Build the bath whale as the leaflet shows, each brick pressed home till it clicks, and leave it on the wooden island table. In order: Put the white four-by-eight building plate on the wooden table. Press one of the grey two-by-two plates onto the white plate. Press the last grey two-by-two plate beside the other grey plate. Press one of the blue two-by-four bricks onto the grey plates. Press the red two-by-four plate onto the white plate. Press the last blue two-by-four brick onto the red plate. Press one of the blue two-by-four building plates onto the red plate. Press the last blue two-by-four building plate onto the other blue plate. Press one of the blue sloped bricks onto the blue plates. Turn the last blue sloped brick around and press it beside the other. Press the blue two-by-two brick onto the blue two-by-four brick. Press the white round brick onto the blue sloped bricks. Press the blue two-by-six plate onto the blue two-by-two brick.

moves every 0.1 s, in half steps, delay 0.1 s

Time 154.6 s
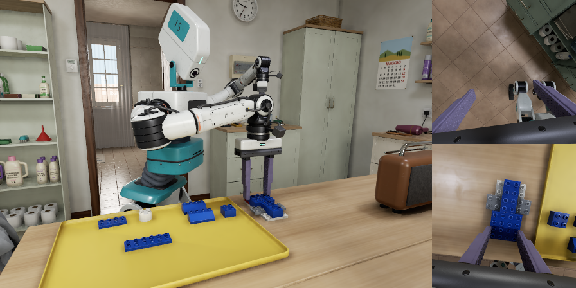C510 R530572436500600500407500464057e461520409 L555526588501600501483501401128e526489650

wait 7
R499528498
R499520498
R499512498
R499508498501500502500
R499504498
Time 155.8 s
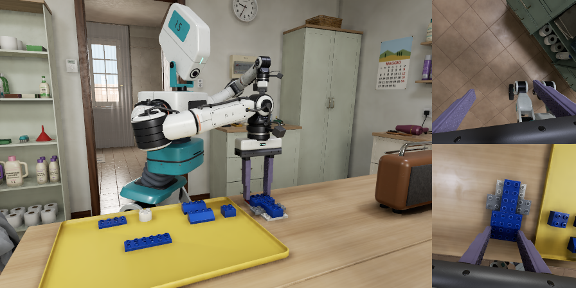C510 R530572436500600500407500464057e461520409 L555526588501600501483501401128e526489650

R499502498
hold
R500500500
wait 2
R500500500500500500514
R500500500500500500511
hold
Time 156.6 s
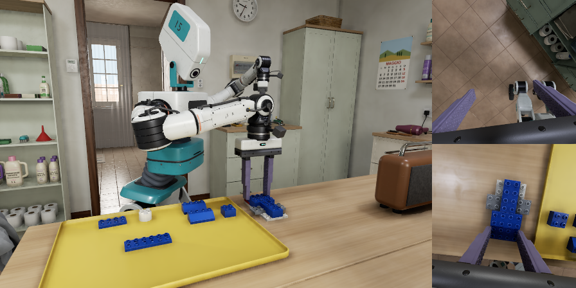C510 R530572436499600500407499464057e461520409 L555526588501600501483501401128e526489650

hold
hold
hold
hold
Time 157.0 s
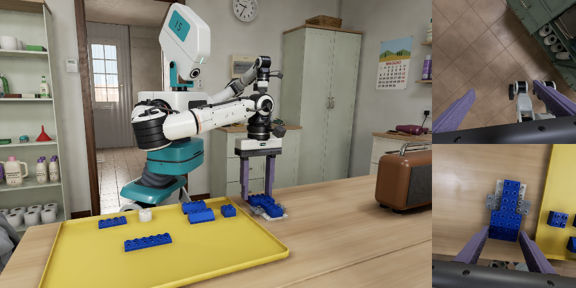C510 R530571436499600500407499464068e461520409 L555526588501600501483501401128e526489650

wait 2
R503488500
R503472500
R497456500
R490448498
